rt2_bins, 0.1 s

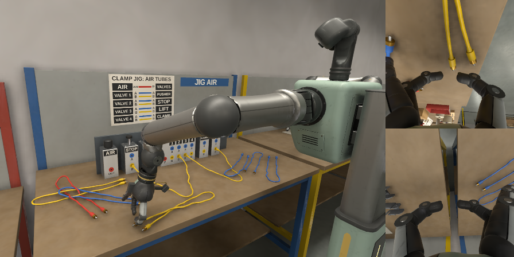R 433 -464 186, 9 0 -100, 0 100 0, 24, tips 0 -22 129, 23 100 132, 0 20 130, -23 99 132. L 320 678 29, 8 25 -96, -99 12 -5, 24, tips 0 22 129, 23 -102 129, 0 -20 130, -23 -102 129. Base. Camera -342 900 527, 80 -55 -25, -55 -83 4

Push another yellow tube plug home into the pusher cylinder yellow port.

0 128 128 128 128 128 128 205 128 128 128 128 128 128 128 128 128 128 128 128 128 128 123 128 128 128 207 128 128 128 128 128 128 128 128 128 128 128 128 128 128 128
